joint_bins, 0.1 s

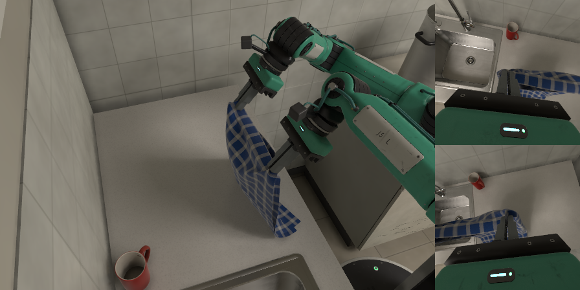R joints 78 73 -43 112 79 -94 33, 569 -448 369, 59 0 -81, 1 -100 0, 4. L joints 122 -13 -93 74 86 -88 88, 566 -230 374, 59 2 -81, 1 -100 -2, 4. Torso joints 692. Camera 835 175 973, -21 -63 -75, -95 31 1

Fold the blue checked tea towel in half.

121 125 125 124 120 139 127 1 122 128 123 125 120 135 128 15 128
